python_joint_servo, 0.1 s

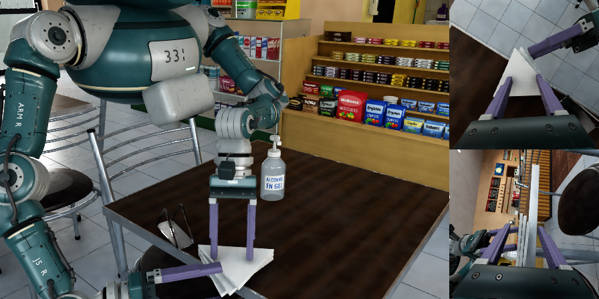R joints 13 32 -48 43 -6 66 -57, 345 -133 772, 57 82 0, 0 0 -100, 60. L joints 50 7 -76 90 42 -78 -158, 330 -69 798, 21 -27 -94, -80 -60 0, 52. Torso joints 534. Camera 703 -528 1221, -61 71 -36, 76 65 0
right.servo_j([0.221, 0.561, -0.840, 0.759, -0.104, 1.155, -0.991])
right.gripper.move(0.060)
left.servo_j([0.869, 0.118, -1.322, 1.567, 0.735, -1.360, -2.750])
left.gripper.move(0.052)
torso.move(0.534)

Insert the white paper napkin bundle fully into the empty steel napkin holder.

right.servo_j([0.251, 0.517, -0.845, 0.753, -0.114, 1.106, -0.990])
left.servo_j([0.865, 0.116, -1.326, 1.563, 0.732, -1.357, -2.750])
